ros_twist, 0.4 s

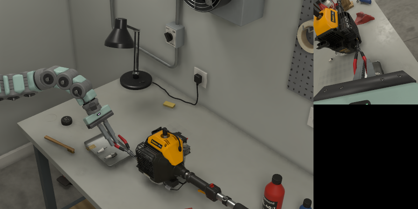R 518 408 112, 63 8 -78, -12 -97 -19, 9. Base. Camera 1712 -519 1379, -58 57 -58, 70 71 -1

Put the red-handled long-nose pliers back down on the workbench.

twist: {linear: {x: -0.067, y: -0.015, z: -0.012}, angular: {x: -0.07, y: 0.00, z: -0.01}}
gripper: {position: 0.000}
cmd_vel: {linear: {x: 0.000, y: 0.000}, angular: {z: 0.000}}
